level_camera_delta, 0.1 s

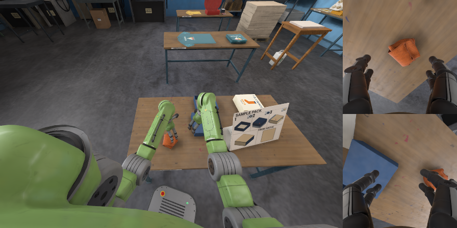R 179 671 412, 0 100 0, -80 0 -60, 90, tips 18 -53 147, 18 53 147, -18 53 147, -18 -53 147. L -25 706 388, 0 100 0, 62 0 -78, 126, tips 19 72 147, 18 -72 147, -18 -72 147, -18 72 147. Base. Camera 838, 0 79 61, 100 0 0

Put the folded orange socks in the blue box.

R505497503500512500501t500500500i500500500m500500500r500500500 L501506498501516500500t500499500i500501500m500501500r500499500 B500500500
